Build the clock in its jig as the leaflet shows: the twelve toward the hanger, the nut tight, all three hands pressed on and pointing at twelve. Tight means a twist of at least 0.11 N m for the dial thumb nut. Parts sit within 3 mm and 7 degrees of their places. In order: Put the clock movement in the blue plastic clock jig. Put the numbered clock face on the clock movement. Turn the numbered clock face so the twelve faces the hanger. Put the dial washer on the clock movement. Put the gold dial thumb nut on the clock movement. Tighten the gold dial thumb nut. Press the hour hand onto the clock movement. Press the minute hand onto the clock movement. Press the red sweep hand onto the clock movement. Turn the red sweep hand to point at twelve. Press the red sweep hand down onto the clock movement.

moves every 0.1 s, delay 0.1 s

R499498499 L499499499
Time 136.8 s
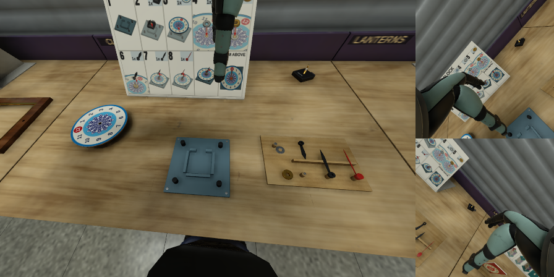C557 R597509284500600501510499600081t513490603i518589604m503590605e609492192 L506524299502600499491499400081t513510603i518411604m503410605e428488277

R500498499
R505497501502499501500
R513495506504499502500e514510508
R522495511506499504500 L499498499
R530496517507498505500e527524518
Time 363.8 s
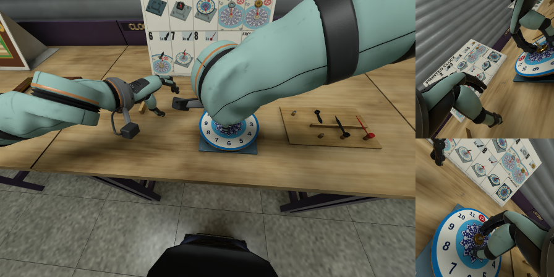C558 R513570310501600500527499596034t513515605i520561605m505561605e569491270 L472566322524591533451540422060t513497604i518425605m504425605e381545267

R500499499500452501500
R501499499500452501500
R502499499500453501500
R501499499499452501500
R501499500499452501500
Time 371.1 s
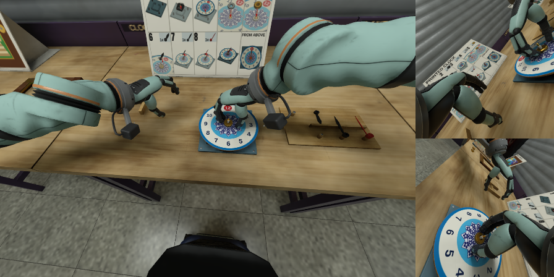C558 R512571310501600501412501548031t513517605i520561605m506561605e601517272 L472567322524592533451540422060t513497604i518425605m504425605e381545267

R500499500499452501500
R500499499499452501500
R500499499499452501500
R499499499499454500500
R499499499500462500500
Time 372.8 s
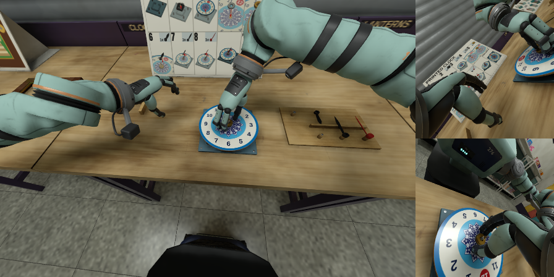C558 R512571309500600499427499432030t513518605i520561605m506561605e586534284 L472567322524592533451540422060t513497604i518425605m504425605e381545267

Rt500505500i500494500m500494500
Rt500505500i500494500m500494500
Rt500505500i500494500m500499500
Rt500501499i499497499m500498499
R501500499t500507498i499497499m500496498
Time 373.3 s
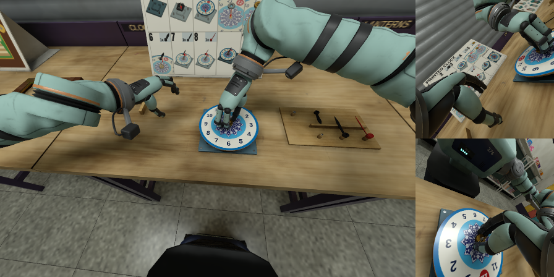C558 R512571309500600499427499432017t513524605i520552606m506555606e586534284 L472567322524592533451540422060t513497604i518425605m504425605e381545267

Rt501513496i499495498m499493497
Ri499494498
Rt501513496m499493498
R500499499500501500500t501514496i499494498m500492498
R500499499500506500500t500511497i499495499m500494498e504498498
R501499499500513500500
R501499499500522500500
R500499499500528500500i499495498m500493497
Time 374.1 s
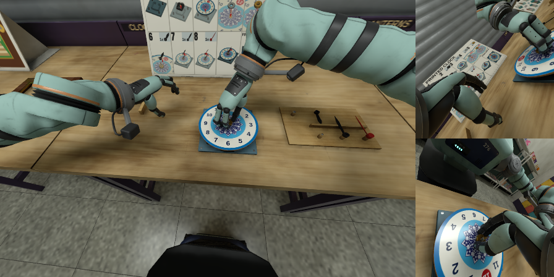C558 R512571309500600499420499440015t513525604i520551605m505555605e588533283 L472567322524592533451540422060t513497604i518425605m504425605e381545267

R500499499501531500500t502512496m500492497
R500499500501531500500t504514496i499495498m500491497
R500498500500531501500t505516495m499490496e515488489
R500498500500531501500i498494498
R501498500500531500500
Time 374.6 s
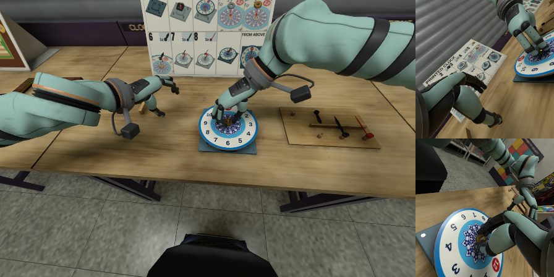C558 R512571309500600500400500492014t511526604i521550605m506555605e599529277 L472567322524592533451540422060t513497604i518425605m504425605e381545267

R501498500500532500500
R500499501500532500500
R500500501501531500500
R501500501501531500500m500488496
R502500502500532500500
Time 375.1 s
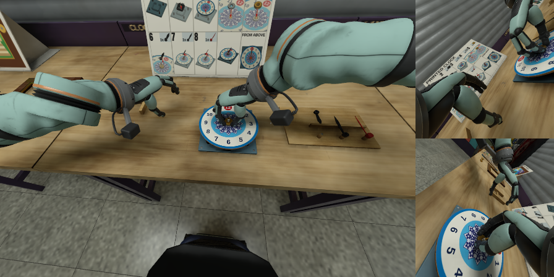C558 R511571309500600500412500548012t513527604i520548604m505556605e601518273 L472567322524591533451540423060t513497604i518425605m504425605e381545267

R502499502500532500500
R503499501501531499500
R504500501501525499500
R504500501501518499500t498511496i500499500m498489496
R505500501500510499500
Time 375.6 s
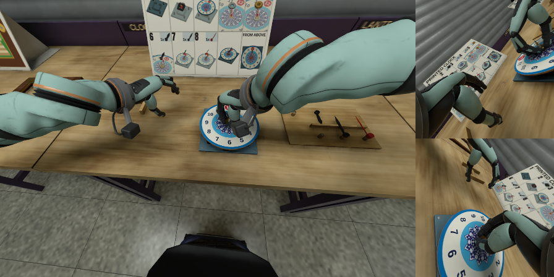C558 R512571310499600501450499587007t517532603i519546603m507555605e596509273 L472567322524591533451540422060t513497604i518425605m504425605e382545267

R505500501500504500500t496508497
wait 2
R505500501500501499500t497506498m499491497
Rt499502499m500497499
R505499501t500499500m500501500
Rt500499500i500502500
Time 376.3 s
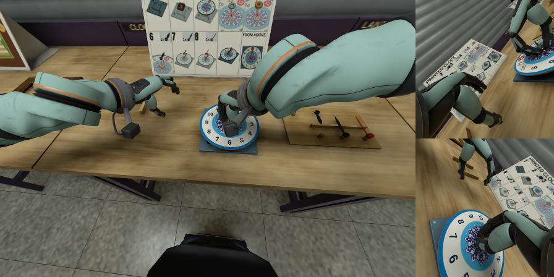C558 R512571310499600501458499591008t516531603i519546604m507557606e594508273 L473567322524591533451540422060t513497604i518425605m504425605e382545267

Rt500498500i500502500m499501500
Rt499498500i500502500m500501500
Rt498493500i500508500m500505499
Rt497486501i500514501m499509499
R503499500t497488501i500517500
Ri499513500m499502500
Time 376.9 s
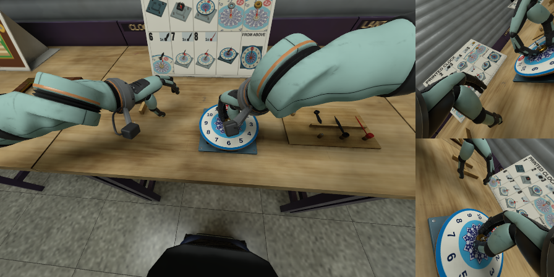C558 R512571310499600501458499591024t515523604i520556604m506563605e594507272 L472567322524592533451540422060t513497604i518425605m504425605e381545267

Ri500504500m500498500
Ri500498501m500497500
hold
hold
R500498499
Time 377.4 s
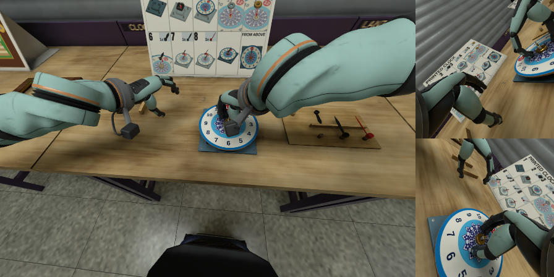C558 R512571310500600501458499591036t513515604i520564605m506564605e593507272 L472567322524592533451540422060t513497604i518425605m504425605e381545267

R500498499
hold
hold
R501499500
R500499501
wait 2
R501499499
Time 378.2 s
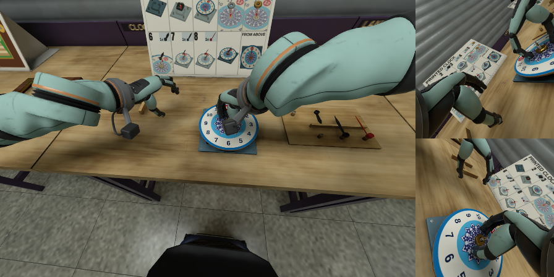C558 R512571310500600501458499591036t513515604i520563605m506564605e593507272 L472567322524592533451540422060t513497604i518425605m504425605e381545267

hold
Rt499502500i500497500m500498500
Rt499504500i500495500m500495500
Rt500504500i500495500
Rt500504500i500495500m500495500
Rt500504500i500495500m500495500
Ri500494500m500495500
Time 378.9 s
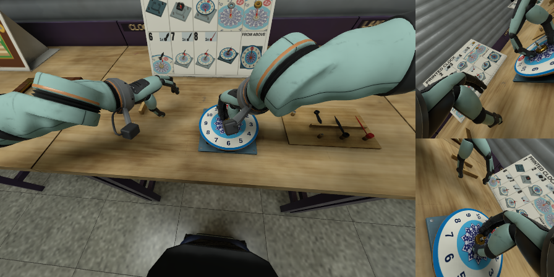C558 R512571310500600501458499591026t513519604i520557605m506558605e593508272 L472567322524592533451540422060t513497604i518425605m504425605e381545267

Rt500504500i500494500m500495500
Rt500504500i500494500m500498500
Rt500504500i500499500m500501500
Rt500504499i499497499m500497499
Rt501513496i498492497m499492497
Rt502521492i498487495m499488495
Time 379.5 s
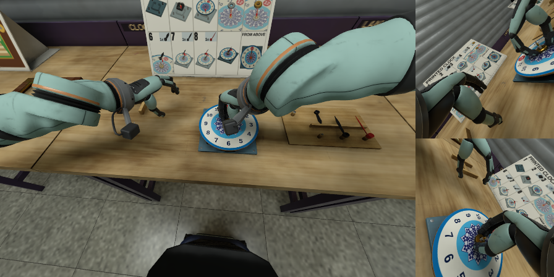C558 R512571310500600501458499591017t513523604i520552606m506554605e593508272 L472567322524592533451540422060t513497604i518425605m504425605e381545267

Rt502522492
Rt502522492i498488496m499488495
hold
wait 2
R501499499500506500500
R502499499500511500500
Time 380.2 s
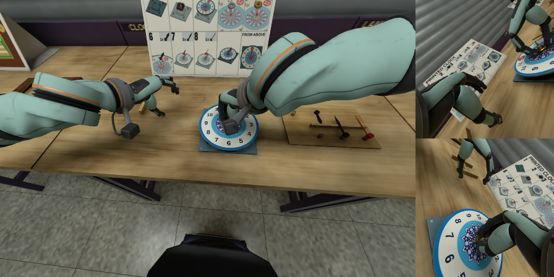C558 R512571310500600501459499591014t513525604i520549605m504553605e593508273 L472567322524592533451540422060t513497604i518425605m504425605e381545267

R502498499500508500500
hold
R502499499
hold
R502500499501501500500
R502500499501506500500
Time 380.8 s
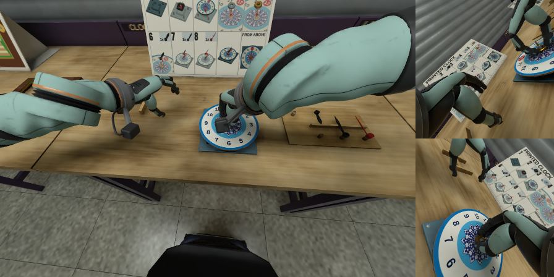C558 R512571310500600500468499595013t512526604i520549605m504554605e591506273 L472567322524592533451540422060t513497604i518425605m504425605e381545267

R502499499500511500500m501487494e489492501
R502499499500508500500
hold
hold
R502502499t503518493i498491496m499488495
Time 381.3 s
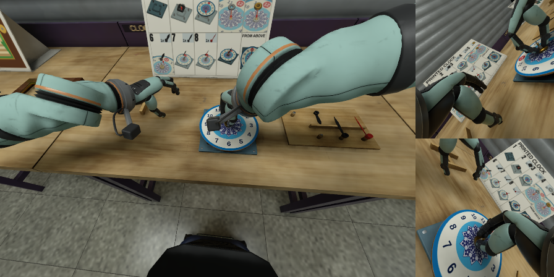C557 R512570311500600501478499597007t512529603i520547604m506552605e588503273 L472567322524591533451540422060t513497604i518425605m504425605e381545267

R502502499500501499500
R502502499500506499500
R502502499499510500500
R502502499499508500500
hold
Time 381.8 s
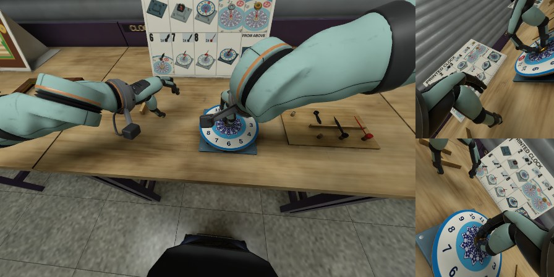C557 R512570311500600501487499599007t511530603i520546604m507552605e586502273 L472567322524591533451540422060t513497604i518425605m504425605e381545267

hold
R503501498
Rt504511496i499497498m499493497
Rt503498500i501507501m499502500
R503501498500498500500t502489501i500514501m499509500
R503501498500486500500t502486502i500515502m499510501
R501502498500474500500t501484502i500513501
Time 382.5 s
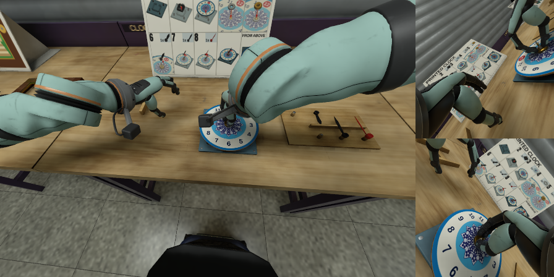C557 R512570311500600501487499599011t512529603i521551604m506555604e585501273 L472567322524591533451540422060t513497604i518425605m504425605e381545267

R502502498500469500500t500486501i499505500
R502499498500470500500t500496500m500501500
R501498499500481500500t500501500i500499500
R500498499500493501500t500503500m500499500
hold
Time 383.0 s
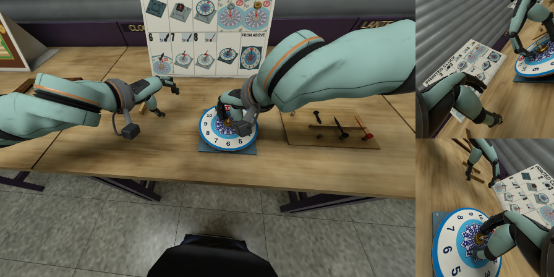C558 R512571310500600501444499583035t513514604i520562605m506562605e596510272 L472567322524592533451540422060t513497604i518425605m504425605e381545267

hold
R500500498
R499500498
hold
R500499499
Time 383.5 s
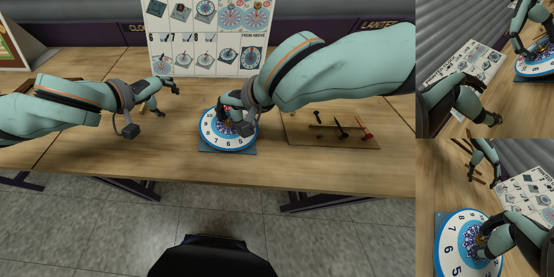C558 R512571310499600501443499582033t513516604i520562605m506561605e596511272 L472567322524592533451540422060t513497604i518425605m504425605e381545267

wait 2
Rt500502500i500497500m500497500
Rt500504500i500495500m500495500
Rt500504500i500494500m500495500
Rt500504500i500494500m500495500
Rt500504500i500494500m500495500
Rt499504500i500494500m500495500
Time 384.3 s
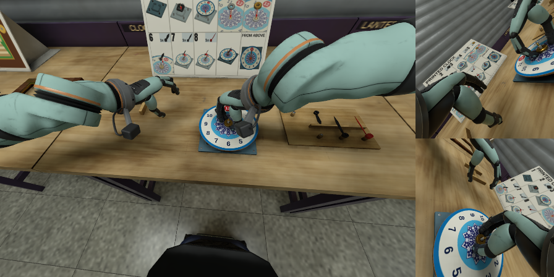C558 R512571310499600501443499582023t513520604i520556606m506556605e596511272 L472567322524592533451540422060t513497604i518425605m504425605e381545267

Rt499504500i500494500m500500499
Rt500499500i500494499
Rt500505499i499497499m500495499
Rt501515495i498493497m499490497
Rt502525491i497488495m499486495
